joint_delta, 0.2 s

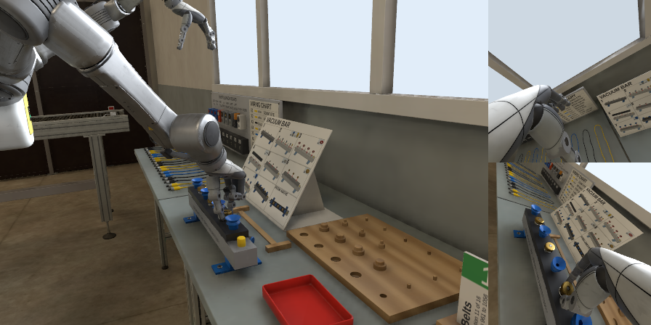R joints 65 105 -106 119 84 -10 0, 475 -527 94, 0 -2 -100, 89 46 -1, 11, tips 15 31 134, 17 69 135, 7 47 72, -11 44 64. L joints 111 37 -67 70 -102 89 -124, 674 -29 506, 0 0 -100, -100 0 0, 104, tips 9 10 133, 25 -112 135, 6 -113 135, -11 -113 131. Torso joints 759. Camera 85 -1242 415, 51 82 -24, 84 -54 -5

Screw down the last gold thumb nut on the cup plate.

R394506560499173532843489t500510498i501488497m500500497r500501497
